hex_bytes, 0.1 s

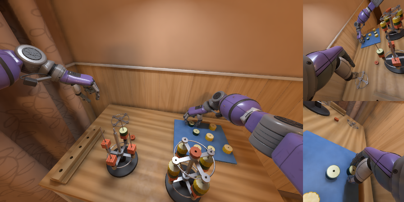R 249 503 485, 1 100 0, -91 1 42, 36, tips 15 22 124, 24 73 125, 7 73 125, -10 40 66. L -261 271 408, 10 99 13, -92 14 -36, 10, tips 15 -29 124, 15 -65 125, 7 -43 74, -10 -40 66. Base. Camera 533, 0 57 82, 100 0 0

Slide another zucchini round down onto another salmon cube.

800800800800800800B457FF81A8008017E78008007EC7FC800800800800800800800800800E64800800800800800800800800800800800800800800800
